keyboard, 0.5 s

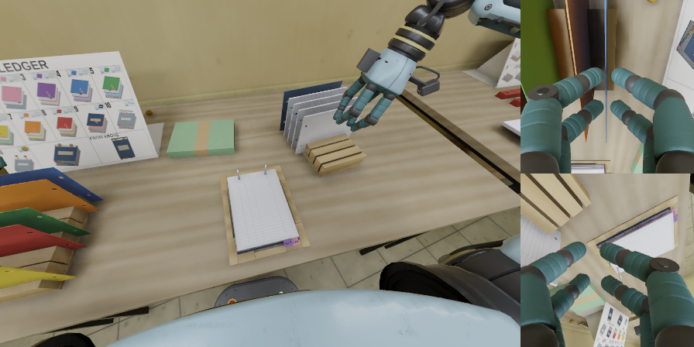R 191 239 314, -34 93 -13, -20 -20 -96, 12, tips 18 -27 132, 19 1 127, -19 1 127, -19 -27 131. L -543 265 208, 0 100 0, -21 0 98, 6, tips 19 12 131, 19 -11 131, -19 -11 131, -19 11 131. Base. Camera 445, 0 80 59, 100 0 0

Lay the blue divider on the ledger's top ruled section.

R> d13 f5 w46 i13 q12 l6
